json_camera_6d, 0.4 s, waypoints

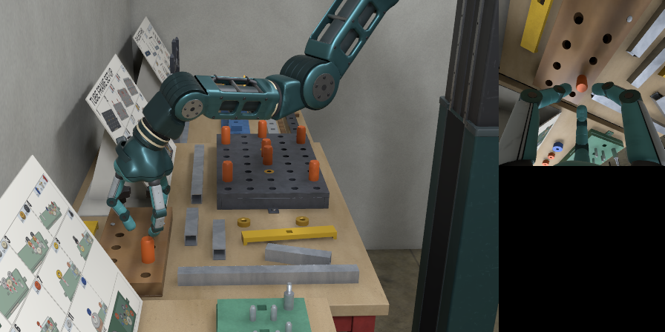R -182 100 1165, -2 93 38, 100 0 5, 38, tips 0 -28 153, 24 14 153, -23 14 152. Base. Camera 599, 1 -93 -37
{"arm": {"position": [-0.182, 0.100, 1.165], "rotation": [-0.050, -0.377, 0.925, 0.999, -0.005, 0.052], "gripper": 0.038, "thumb": [0.000, -0.028, 0.153], "index": [0.024, 0.014, 0.153], "middle": [-0.023, 0.014, 0.152]}, "base": [0.000, 0.000, 0.000]}

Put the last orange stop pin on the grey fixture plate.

{"arm": {"position": [-0.184, 0.136, 1.180], "rotation": [-0.048, -0.375, 0.926, 0.999, -0.002, 0.051], "gripper": 0.038, "thumb": [0.000, -0.027, 0.152], "index": [0.024, 0.013, 0.152], "middle": [-0.023, 0.013, 0.152]}, "base": [0.000, 0.000, 0.000]}
